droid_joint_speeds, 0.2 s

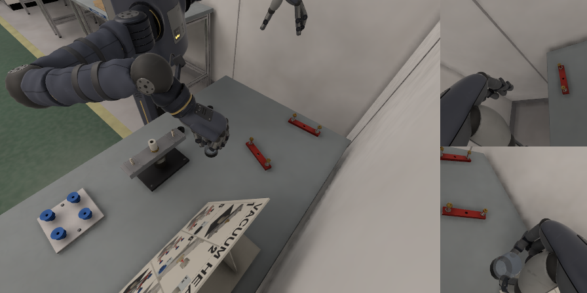R joints 93 106 -78 111 95 -67 -1, 402 -515 184, 0 0 -100, 99 10 0, 19, tips 15 22 124, 15 67 125, 7 45 63, -10 42 56, -22 41 51. L joints 112 4 -78 84 -106 99 -102, 523 -84 313, 0 0 -100, -100 0 0, 96, tips 15 12 123, 21 -106 124, 4 -106 125, -13 -107 122, -28 -104 102. Torso joints 620. Base. Camera 487 -830 587, -12 61 -78, 97 23 3

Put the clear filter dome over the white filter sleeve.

[0.20, 0.45, -0.08, 0.22, 0.42, -0.13, -0.71, 0.96, 0.000, 0.000, 0.000, 0.000, 0.000, 0.000, 0.000, 0.000, 0.000, 0.000, 0.000, 0.000, 0.000, 0.000, 0.000, 0.00, 0.00, 0.00, 0.00, 0.00, 0.00, 0.00, 0.00, 0.000, 0.000, 0.000, 0.000, 0.000, 0.000, 0.000, 0.000, 0.000, 0.000, 0.000, 0.000, 0.000, 0.000, 0.000, 0.002, 0.000, 0.000, 0.00]
